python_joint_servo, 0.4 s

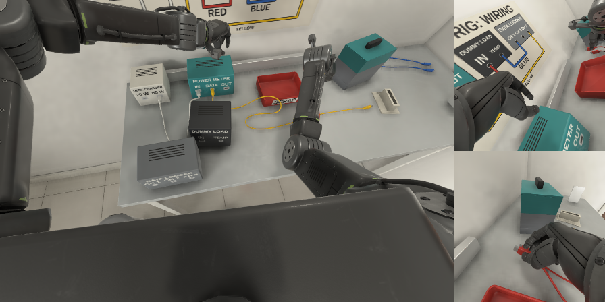R joints 37 2 20 74 -38 -71 85, 647 -425 63, 54 -1 -84, -6 -100 -3, 3, tips 13 34 103, 20 49 105, 5 49 104, -9 35 47, -18 35 43. L joints 105 13 -124 79 42 -16 78, 654 -66 189, 30 -25 -92, -71 59 -39, 6, tips 13 -26 104, 13 -53 105, 5 -37 62, -8 -34 55, -18 -33 50. Torso joints 730. Base. Head -7 64. Camera 116 -8 558, 43 -5 -90, -12 -99 0
right.servo_j([0.643, 0.036, 0.341, 1.286, -0.658, -1.236, 1.481])
right.gripper.move(0.003)
right.move_thumb(0.013, 0.034, 0.103)
right.move_index(0.020, 0.049, 0.105)
right.move_middle(0.005, 0.049, 0.104)
right.move_ring(-0.009, 0.035, 0.047)
right.move_little(-0.018, 0.035, 0.043)
left.servo_j([1.830, 0.219, -2.161, 1.378, 0.728, -0.278, 1.369])
left.gripper.move(0.006)
left.move_thumb(0.013, -0.026, 0.104)
left.move_index(0.013, -0.053, 0.105)
left.move_middle(0.005, -0.037, 0.062)
left.move_ring(-0.008, -0.034, 0.055)
left.move_little(-0.018, -0.033, 0.050)
torso.move(0.730)
base.move(0.000, 0.000, 0.000)
head.move(-0.120, 1.121)

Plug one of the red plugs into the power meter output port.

right.servo_j([0.430, 0.102, 0.317, 1.616, -0.288, -1.138, 1.351])
right.gripper.move(0.000)
right.move_thumb(0.015, 0.048, 0.096)
right.move_index(0.018, 0.041, 0.102)
right.move_middle(0.005, 0.042, 0.101)
left.servo_j([1.831, 0.218, -2.162, 1.377, 0.729, -0.278, 1.369])
left.move_thumb(0.013, -0.025, 0.105)
left.move_middle(0.005, -0.036, 0.062)
